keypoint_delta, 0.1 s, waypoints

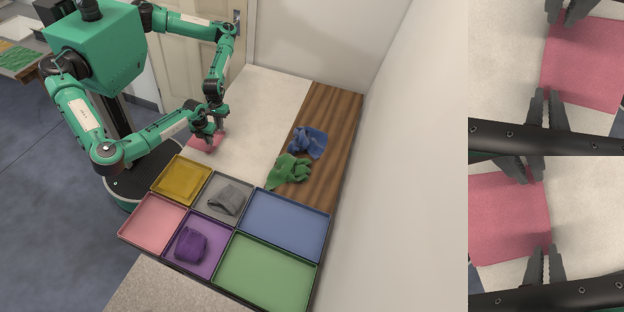R -111 950 821, 22 98 4, 89 -18 -42, 9. L -68 952 917, 12 97 -19, -89 19 41, 9. Base. Camera 1013, 0 79 61, 100 0 0

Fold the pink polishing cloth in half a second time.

R536527484459499517468509513 L535527483460499519469508515 B500500500
